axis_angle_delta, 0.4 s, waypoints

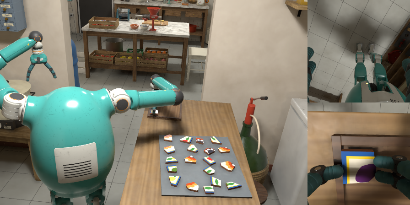R 339 -553 32, 1 0 -100, 94 -35 1, 41, tips 0 -29 130, 12 27 131, -12 29 131. L 420 128 314, 0 0 -100, 0 -100 0, 126, tips 0 75 145, 12 -74 147, -12 -74 147. Base. Camera -1276 41 993, 83 -30 -46, -32 -95 4

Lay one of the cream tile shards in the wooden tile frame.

right position: 0.0 0.2 -1.0; rotation: -0.66 0.75 0.06 0.5; gripper: 2.6; thumb: 0.0 0.7 -0.3; index: 0.0 -0.5 -0.2; middle: 0.0 -0.5 -0.2
left position: 0.0 -0.1 0.0; rotation: -0.57 -0.82 -0.07 0.2
base: 0.0 0.0 0.0
